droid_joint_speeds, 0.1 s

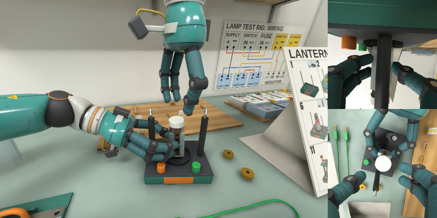R joints 113 56 -100 109 108 -70 65, 418 -120 991, 0 0 -100, 100 8 0, 50, tips 0 -34 146, 12 33 147, -12 33 147. L joints 61 30 -63 76 -47 51 5, 424 -103 890, -25 -90 -34, 96 -27 0, 25, tips 0 21 145, 12 -21 146, -12 -21 146. Torso joints 486. Base. Head -16 24. Camera 197 -25 1077, 88 -25 -41, -27 -96 0

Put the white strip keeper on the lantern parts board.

[-0.15, -0.10, -0.06, 0.02, -0.17, 0.14, 0.10, 0.62, 0.000, 0.000, 0.000, 0.000, -0.012, 0.001, 0.000, -0.011, 0.001, 0.00, 0.00, 0.00, -0.01, 0.00, 0.01, 0.00, 0.92, 0.000, 0.000, 0.000, 0.000, 0.000, 0.000, 0.000, 0.000, 0.000, 0.000, 0.000, 0.000, 0.00, 0.00, 0.00]
